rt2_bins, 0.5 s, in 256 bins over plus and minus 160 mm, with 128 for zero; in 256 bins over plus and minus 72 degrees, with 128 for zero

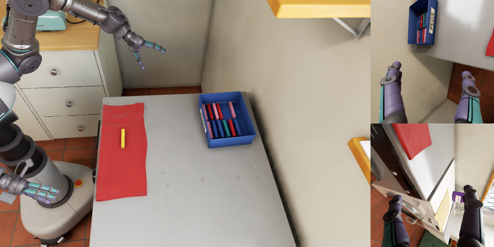R 413 -28 117, 77 39 -50, 44 23 87, 83, tips 0 -51 96, 8 50 97, -8 50 97. L 303 469 181, 66 30 -69, -47 -55 -69, 83, tips 0 50 96, 8 -49 97, -8 -50 97. Camera 786 -18 776, -32 48 -81, 78 62 6

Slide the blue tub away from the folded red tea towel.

1 128 128 128 128 128 128 0 128 128 128 128 128 128 128 128 128 128 128 128 128 128 128 0 128 128 128 128 128 128 128 128 128
